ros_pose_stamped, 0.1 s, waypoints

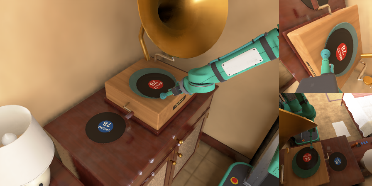R 184 -619 148, -21 -62 -76, -17 -74 65, 40. Camera 842 -208 839, -57 -49 -66, -65 76 0
pose: {position: {x: 0.1842, y: -0.6191, z: 0.1482}, orientation: {x: 0.930, y: -0.117, z: -0.071, w: 0.342}}
gripper: {position: 0.0400}

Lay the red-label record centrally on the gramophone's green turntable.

pose: {position: {x: 0.1877, y: -0.6284, z: 0.1473}, orientation: {x: 0.932, y: -0.117, z: -0.068, w: 0.336}}
